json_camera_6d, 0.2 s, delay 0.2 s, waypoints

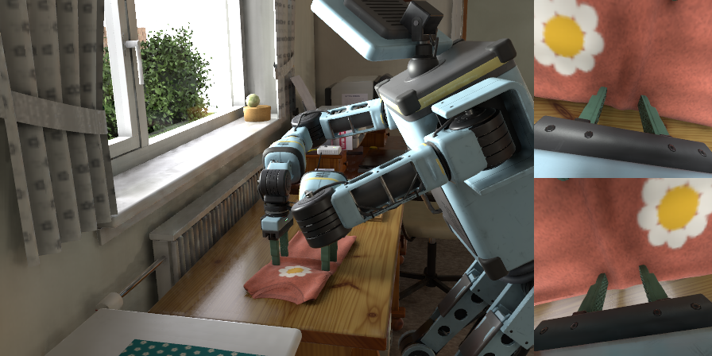R 36 213 1458, 7 97 24, -39 25 -89, 51. L 164 219 1408, 3 97 26, 40 -25 88, 51. Base. Camera 586, -5 -97 -25
{"right": {"position": [0.036, 0.213, 1.458], "rotation": [0.920, 0.034, -0.391, -0.387, 0.249, -0.888], "gripper": 0.051}, "left": {"position": [0.164, 0.219, 1.408], "rotation": [-0.915, -0.079, 0.397, 0.404, -0.249, 0.881], "gripper": 0.051}, "base": [0.000, 0.000, 0.000]}

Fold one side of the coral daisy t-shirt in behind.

{"right": {"position": [0.035, 0.217, 1.455], "rotation": [0.920, 0.036, -0.391, -0.387, 0.245, -0.889], "gripper": 0.046}, "left": {"position": [0.162, 0.223, 1.405], "rotation": [-0.916, -0.090, 0.391, 0.401, -0.249, 0.882], "gripper": 0.045}, "base": [0.000, 0.000, 0.000]}
